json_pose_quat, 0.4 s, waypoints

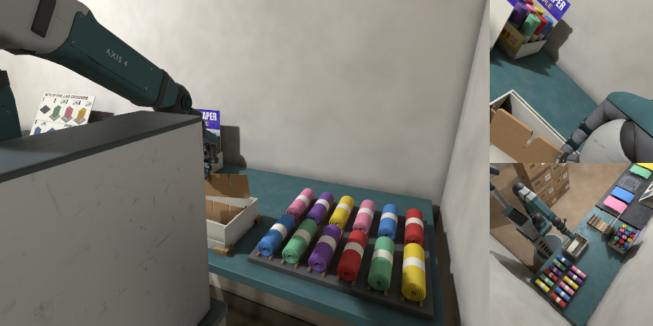R 77 -439 156, 0 -9 -100, 1 -100 9, 0, tips 16 41 124, 17 53 125, 6 45 63. Base. Camera -340 172 432, 43 -85 -32, -89 -45 0
{"arm": {"position": [0.077, -0.439, 0.156], "rotation": [0.045, 0.999, 0.003, -0.001], "gripper": 0.000, "thumb": [0.016, 0.041, 0.124], "index": [0.017, 0.053, 0.125], "middle": [0.006, 0.045, 0.063]}, "base": [0.000, 0.000, 0.000]}

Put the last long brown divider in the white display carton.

{"arm": {"position": [0.106, -0.438, 0.130], "rotation": [0.049, 0.997, -0.033, 0.053], "thumb": [0.019, 0.057, 0.117], "index": [0.019, 0.037, 0.118]}}
